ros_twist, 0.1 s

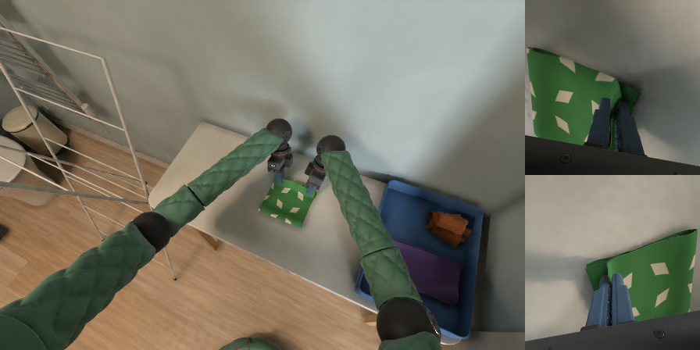R 809 55 32, -32 14 -94, -95 0 32, 2. L 810 176 31, -32 -14 -94, 95 0 -32, 8. Base. Camera 368 -44 953, 41 27 -87, 43 -90 -8

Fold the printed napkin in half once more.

right_twist: {linear: {x: 0.016, y: 0.005, z: 0.000}, angular: {x: 0.00, y: 0.00, z: 0.00}}
right_gripper: {position: 0.014}
left_twist: {linear: {x: 0.024, y: -0.009, z: 0.005}, angular: {x: 0.00, y: 0.00, z: 0.00}}
left_gripper: {position: 0.014}
cmd_vel: {linear: {x: 0.000, y: 0.000}, angular: {z: 0.00}}
